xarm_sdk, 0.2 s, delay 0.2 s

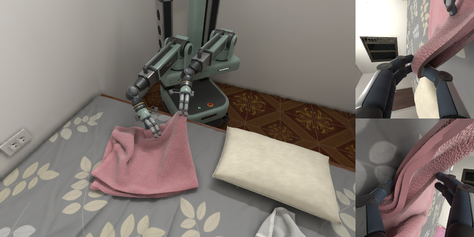R 509 -495 57, 79 18 -59, 57 13 81, 84, tips 0 -51 146, 12 50 147, -12 50 147. L 547 -356 195, 85 -47 -24, -21 12 -97, 0, tips 0 8 146, 12 -9 147, -12 -6 147. Camera 1068 -612 775, -63 28 -73, 39 92 1
right.set_servo_cartesian([509.1, -495.1, 56.9, 126.0, -0.2, 103.1])
right.set_gripper_position(565)
right.move_thumb(0.0, -51.0, 145.7)
right.move_index(11.5, 49.8, 146.9)
right.move_middle(-11.5, 49.9, 146.9)
left.set_servo_cartesian([547.4, -356.4, 194.8, -103.7, 0.2, -119.3])
left.set_gripper_position(0)
left.move_thumb(0.0, 7.5, 145.6)
left.move_index(11.5, -8.8, 147.2)
left.move_middle(-11.5, -6.4, 147.4)

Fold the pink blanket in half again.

right.set_servo_cartesian([512.8, -488.3, 52.9, 127.6, 0.1, 100.4])
right.set_gripper_position(566)
right.move_thumb(0.0, -50.6, 145.6)
right.move_index(11.5, 49.6, 146.9)
right.move_middle(-11.5, 49.5, 146.9)
left.set_servo_cartesian([534.1, -354.5, 203.1, -103.7, 0.2, -119.3])
left.move_thumb(0.0, -21.6, 127.2)
left.move_index(11.5, 14.1, 135.3)
left.move_middle(-11.5, 17.1, 134.5)
